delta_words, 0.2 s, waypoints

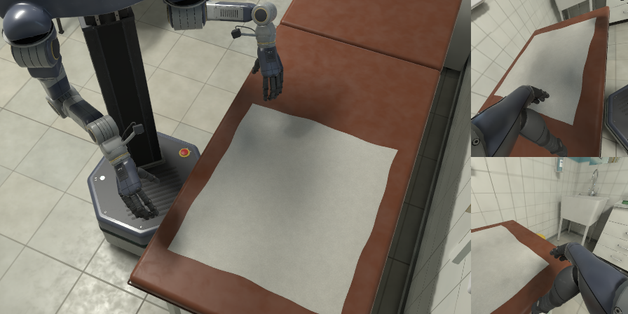R -225 1261 747, 58 81 -8, 5 -13 -99, 96, tips 15 -12 123, 21 106 124, 4 106 125, -13 107 122, -28 105 102. L 90 1267 1189, -15 99 5, -35 -10 93, 96, tips 15 12 123, 21 -106 124, 4 -106 125, -13 -107 122, -28 -104 102. Camera 2073, 0 82 57, 100 0 0

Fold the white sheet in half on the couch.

R right 21 down 2 near 12 tipaway 1 ccw 6 tipleft 7 close 1t500500500i500500500m500500500r500500500l500500500 L right 0
